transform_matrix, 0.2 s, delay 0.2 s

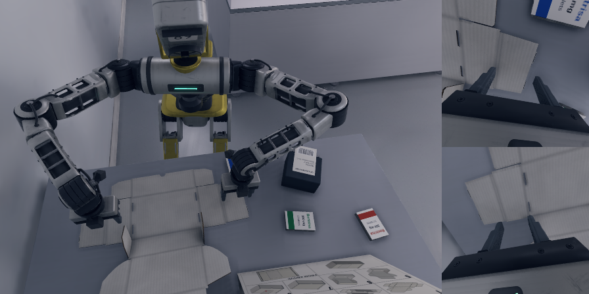R 506 -216 109, -5 0 -100, -18 98 0, 52. L 396 168 45, 1 -5 -100, -18 98 -5, 80. Base. Camera 787 101 887, -57 2 -82, 1 100 1
right matrix: -0.983 -0.179 -0.046 0.506 -0.179 0.984 -0.004 -0.216 0.046 0.004 -0.999 0.109; gripper: 0.052
left matrix: -0.984 -0.178 0.014 0.396 -0.178 0.983 -0.053 0.168 -0.004 -0.055 -0.998 0.045; gripper: 0.080
base: 0.000 0.000 0.000

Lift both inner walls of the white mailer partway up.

right matrix: -0.983 -0.179 0.050 0.487 -0.177 0.983 0.049 -0.291 -0.058 0.039 -0.998 0.075; gripper: 0.080
left matrix: -0.984 -0.178 0.014 0.396 -0.178 0.983 -0.052 0.168 -0.005 -0.053 -0.999 0.045
